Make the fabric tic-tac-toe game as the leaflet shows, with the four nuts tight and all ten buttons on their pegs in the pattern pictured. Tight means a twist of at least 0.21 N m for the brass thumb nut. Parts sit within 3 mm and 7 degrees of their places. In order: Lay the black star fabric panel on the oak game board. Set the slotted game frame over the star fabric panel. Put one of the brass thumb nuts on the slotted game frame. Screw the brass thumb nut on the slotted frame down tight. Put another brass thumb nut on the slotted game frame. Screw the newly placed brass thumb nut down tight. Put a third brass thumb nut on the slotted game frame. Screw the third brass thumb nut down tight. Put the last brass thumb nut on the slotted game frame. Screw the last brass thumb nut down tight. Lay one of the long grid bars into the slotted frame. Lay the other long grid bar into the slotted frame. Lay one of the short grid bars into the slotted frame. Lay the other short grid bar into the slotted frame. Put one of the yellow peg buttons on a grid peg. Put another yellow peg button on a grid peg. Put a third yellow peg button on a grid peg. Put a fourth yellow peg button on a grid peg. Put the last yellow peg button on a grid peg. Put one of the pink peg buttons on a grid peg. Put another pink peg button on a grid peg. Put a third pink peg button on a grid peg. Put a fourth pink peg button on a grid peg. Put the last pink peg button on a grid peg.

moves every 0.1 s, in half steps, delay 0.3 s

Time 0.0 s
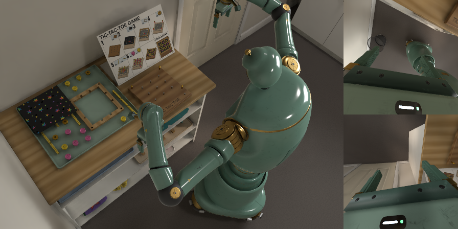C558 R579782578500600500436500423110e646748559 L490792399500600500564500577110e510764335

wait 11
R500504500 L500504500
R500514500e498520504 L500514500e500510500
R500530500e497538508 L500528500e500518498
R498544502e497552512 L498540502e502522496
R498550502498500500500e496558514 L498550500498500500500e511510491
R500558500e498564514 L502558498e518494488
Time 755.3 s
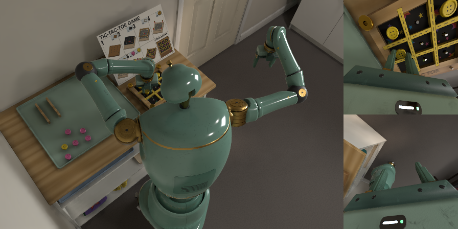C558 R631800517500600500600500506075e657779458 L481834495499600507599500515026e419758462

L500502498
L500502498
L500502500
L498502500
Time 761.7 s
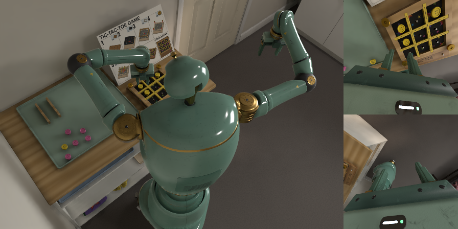C558 R632778517500600501600500506075e656756457 L475812490499600506599500512040e419734451

L429538433494510499500
L436540430496512500500
R500498500 L446542425496512502500
L457540422496510502500
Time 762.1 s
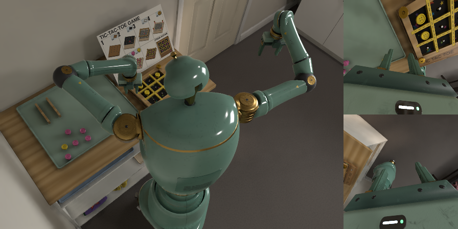C558 R632778517500600501600500506075e656756457 L461818479500600504600499505040e406739440

L474538429496510502500
L487536440496510502500
L497536455
L502536468498502500500e493534487
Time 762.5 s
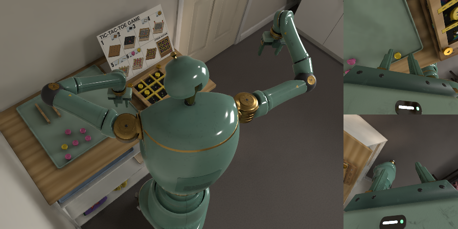C558 R631778517500600501600500506075e656756457 L450827463501600502600499497040e395747424

L505536478e496534496
L504534484
L503528492500502500500
L500520496
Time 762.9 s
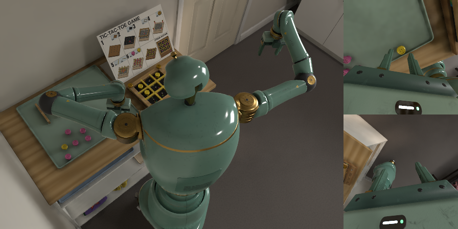C558 R632778517500600501600500506075e656756457 L450835455500600500600500493040e393753418

L500516500500500500500
L500514502
L500510502
hold
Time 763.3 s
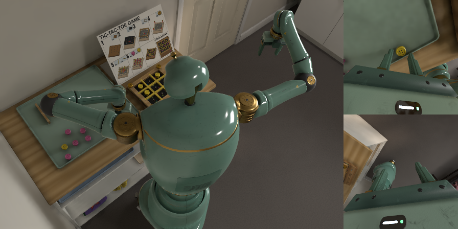C558 R632778517500600501600500506075e656756457 L450840453500600500600500492040e393757419

hold
hold
hold
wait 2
L500500502
